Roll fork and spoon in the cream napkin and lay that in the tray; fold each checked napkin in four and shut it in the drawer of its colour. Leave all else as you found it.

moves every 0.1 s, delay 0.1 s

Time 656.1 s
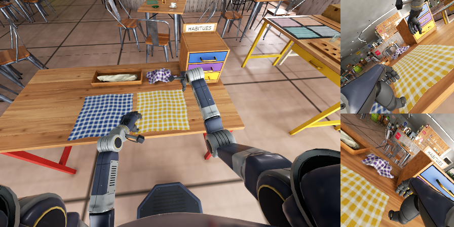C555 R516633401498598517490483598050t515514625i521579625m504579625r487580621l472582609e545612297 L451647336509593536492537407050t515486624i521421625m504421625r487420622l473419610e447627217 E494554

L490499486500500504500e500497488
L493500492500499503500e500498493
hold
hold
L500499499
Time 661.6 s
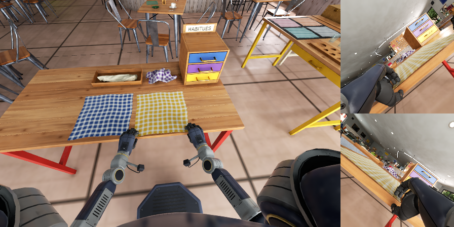C555 R523663335481577561476436573025t515531623i521571625m504572625r487566622l472567610e573619219 L448663326507577563493563423026t515470624i521429626m504428625r487433622l472431609e423618203 E494554

R500504498500499500500 L500503499501500500500t500495499i500505499m500503499r500501500l500502500e492499502
R500504498501499501500 L501503498502500500500r500501500
R500503497502500501500r500499500 L501502497503500500500
R500503496503500501500 L501502497504501500500l500501500
R499502496504500501500 L501501497505501500500m500502500r500501500
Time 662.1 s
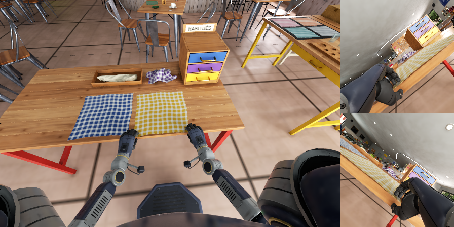C555 R523663334479574564477432570023t515532623i521569625m504571625r487566622l472567610e577618220 L448663325507574567492568427021t515466623i521430625m504430625r487435622l472433609e418616203 E494554

R499501496505500502500r500499500e513497507 L501500496505500499500t500498499i500504499
R499501496505499502500t500502500i500495500m500498500l500499500e512497507 L501500496505500499500t500497499i500505499m500502500r500501500
R500500497504499501500t500496502i500500501r500498500l500497500e507498505 L501499497504500500500t500502502i500504501m500504501r500504500l500504500
R500499498503500501500t500499502i500497501m500496501r500496500l500496500e504499503 L501498498503500500500i500503501
R499498498502500501500t500500501i500495500m500493500r500495500l500495500 L501498498503500499500t500502502i500504501m500504501r500505500l500505500
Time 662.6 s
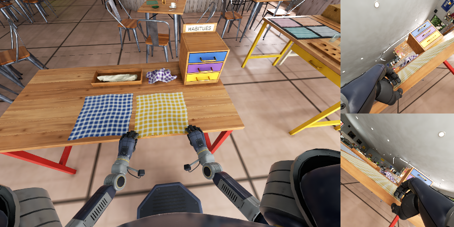C555 R522663333477568570479426564023t515530624i521568626m504568625r487563622l472564610e581617223 L448663324507568573493573432017t515466624i521435626m504434625r487438622l472436609e415615204 E494554

R499497498502500501500t500504500i500493499m500495500r500496500 L501497499503500499500t500499501i500507500m500505500
R499497498502500501500t500505500i500493500m500494500r500495500l500496500 L501497499502500500500t500496500i500507500m500506500r500504500l500504500
R500498498502500501500i500494500m500495500r500497500 L501497499502500500500i500506500m500506500
R500498499502500500500t500504500i500495500m500495500r500495500l501496500 L501497499t500497499i500504499m500501499r500504500l500505500
R500498499t500504500i500493500m500494500r500495500l501494500 L501498499501500500500t501489496i499508497m500503498r500505500l500505500
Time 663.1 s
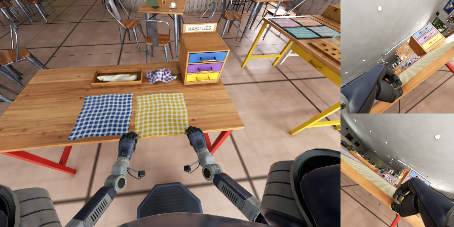C555 R522661332476565572480424562008t516536624i521559626m504559626r487557622l472559610e582617223 L449661324508565576494576435006t515463624i521443626m504441626r487443622l472441609e414615205 E494554

R500498499501500500500t499505500i500493500m500494500r500495500l500494500 L500498499501500500500t500496500i500507499m500505500r500505500l501505500
Rt499504500i500492499m500494500r500494500l500494500 Lm500504501r500506500l501505500
Rt500505500i500491498m500493499r500494500l500494499 Lt499499501i500499500m500504501r500506500l500505500
Rt500506500i500491498m500493499 Lt500495500m500505500l500505500
Rt500507500i499496499m500492499 Lt500494500m500506500
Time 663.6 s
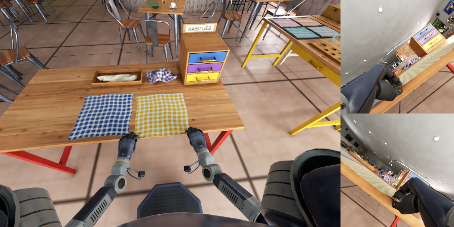C555 R522660333476564573480423560000t515539626i522553626m504553627r487548622l472549609e582617223 L449661324508564576494577436000t515459625i521445625m504447626r487451622l472450609e414615205 E494554

Rt501511496i499492497m501495497 Lm500506500
Rt501512496i499491497m501494497 Lt500494498i500503499m500503498
Rt501514496i499490497m501492497 Lt501490496i500506498m500504497r500502499
Rm500492497
hold
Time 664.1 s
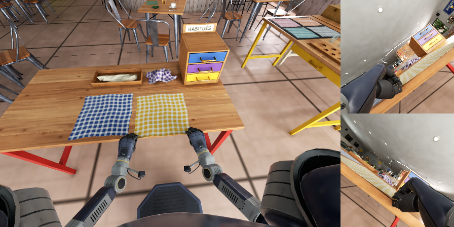C555 R522660332476564573480423560000t515540626i522552626m504553628r487547622l472549609e582616223 L449660324508564576494577436000t515458625i521445625m504448626r487453622l472451609e414615205 E494554

hold
R500501500 L500499500i499505499
R500499500 L500497500
R500496500 L500494500
R500494499 L500492499t501490497m501504499
R500493499 L500493498t501489496i500506497m501504498
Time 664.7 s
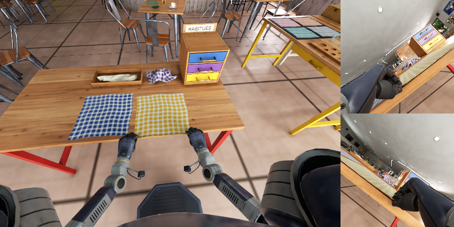C555 R522659332476564573480423561000t515541626i522552626m503550626r487547622l472549609e582616222 L449659324508564576494577436000t515457625i521445626m504449626r487454621l472451609e414614203 E494554

R501494499t501514496i499490497m501495498 L500494498t501488496
R501496499t501515495 Lt501487495i500507497
Rt502516495i498489496m501495498 Lt501486495m500505498
Rt502518494i498490496m501494497 Lt501485494i499509497
Rt502519493i498490496 L500499500t501484494i499510497
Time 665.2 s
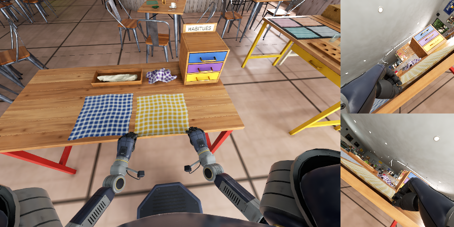C555 R522657332476564573480423561000t514541626i522550626m504549626r487547622l472549609e583616221 L449657323508564576494577436000t516456624i522444625m504449626r487454621l472451609e414614202 E494554

Rt502520493i498489496m501493497 Lt501483493m501505497r501501500
Rt502521492i498488495 Lt501482493i499511496m501506497
Rt503522492i498487495 L500500500t501481492
R500500500t503524491i499487495m501493496 Lt501480491i498512495r500501499
Rt503525491i499487495 L500500500t502479491
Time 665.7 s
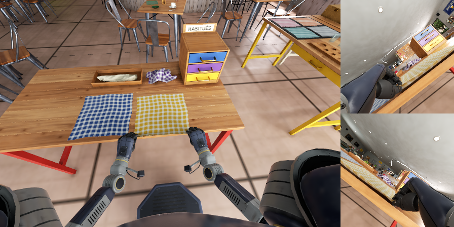C555 R522657332476564573480423561000t514542626i520550625m505549627r487547622l472549609e583616221 L449657323508564576494577436000t516456624i521445626m504450626r488456621l472451609e414614202 E494554

Rt503526490i500486494m500492496 Lt502478490i498513495m500507497
Rt503527490i499485494 Lt502477489i499514494m500507496
Rt503528488m500491495 Lt503476489
Lt503475488i499515494m501507496
Rt502528488 Lt503474488
Ri495485493 Lt503473487i498516493
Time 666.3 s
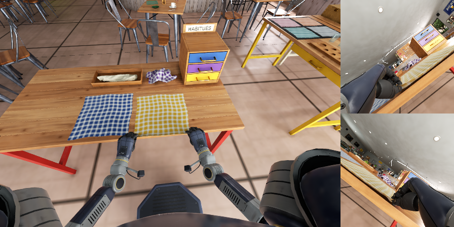C555 R522657332476564573480423561000t516544625i524549625m503547625r487547622l472549609e583616221 L449657324508564576494577436000t515455624i521444626m504451625r488456620l472451609e414614203 E494554

Rt502529487 Li499517493r500501500
R500498501i495484493m502493496 L500498501m501507496
R499493503t503530487 L500493503
R499488505499500500500t503530486 L500488505499500500500
R498485507t503531486i496483492 L500485507
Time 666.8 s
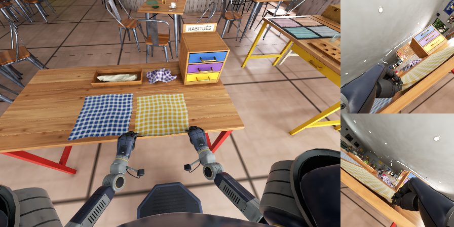C555 R522655333476565573480424561000t515544625i523550625m502547626r487547622l472549609e582616220 L449654325508565576494576436000t517453624i524444626m504453624r488457620l472451609e415614202 E494554

R498483508499500500500m502492496 L500483508499500500500
R498481509499500500500t504531485 L500481509
R499479509499500500500t504531485i497481491 L499479509499500500500
R499478509499500499500 L499479510
R499478510499500500500 L500478510499500500500
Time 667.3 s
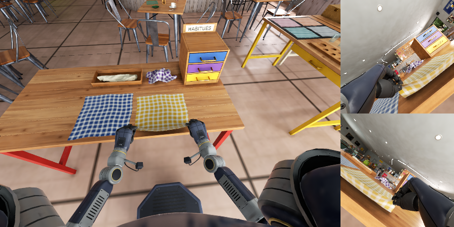C555 R521644338477566571479425563000t515545625i522550626m502547626r487547622l472549609e575618218 L448644330508566575493575434000t517453624i524444626m504453624r488457620l472451609e421617201 E494554

R498478510499500500500m503492495 L500477510499500500500
R498476511 L500476511
R498473513 L500474511499500500500
R498471513 L500472512
R499470513499500500500m500490494 L499471512
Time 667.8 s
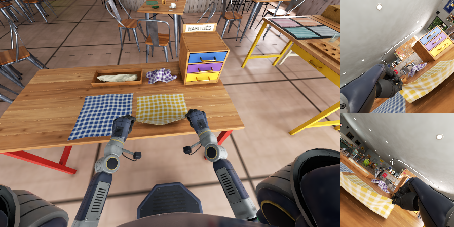C555 R520631345477567570479426564000t516546625i523550626m505549627r487547622l472549609e558623219 L448631337508568573494574433000t517453624i524444626m504453624r488457620l472451609e437622205 E494554

R498471513 L499470512
R499470512 L499470511
R499470509 L499470510
R500471507i495481491 L499471509
R499472505 L499472507
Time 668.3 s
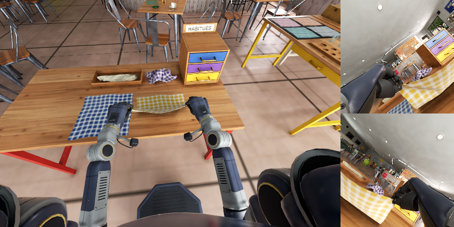C555 R519615351477568570479427565000t517546625i524551626m506550627r487547622l472549609e549627228 L447615343508568573493574433000t517453624i525444626m504453623r488457620l472451609e445627216 E494554

R499472503 L499472505
R498471501 L498472504
R498471501501500500500 L497471503m500504498
R496471501502500501500 L496471503501501500500
R495471500502501501500 L494472503502501500500
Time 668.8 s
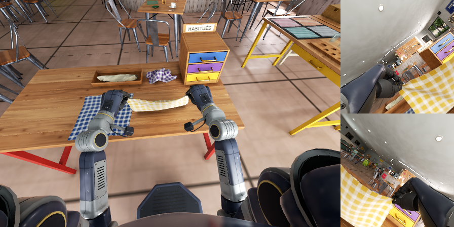C555 R518600353477567570479426564000t517546625i523552626m506550627r487547622l472549609e549629238 L446600345508567573493574433000t517452624i525444626m504455623r488457620l472451609e445629228 E494554

R494472500 L493472502502500500500
R494473500502501500500 L493473502502500500500
R494475499 L493474502
R493477498 L492477502501500500500
R492480499501501501500 L491480502501500500500
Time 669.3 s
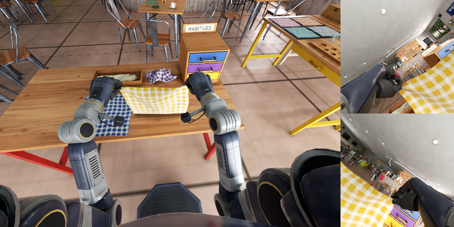C555 R515586353478566572481424563000t517546625i523552626m506550627r487547622l472549609e549630251 L442586347508565575493576435000t517452623i525444626m504455623r488457620l472451609e444630242 E494554

R492483499 L491483503501501500500
R490487498501501500500 L490486503501501500500
R488489496 L487489503
R483491494500502500500 L484490504500501500500
R478492492500503500500 L481491505
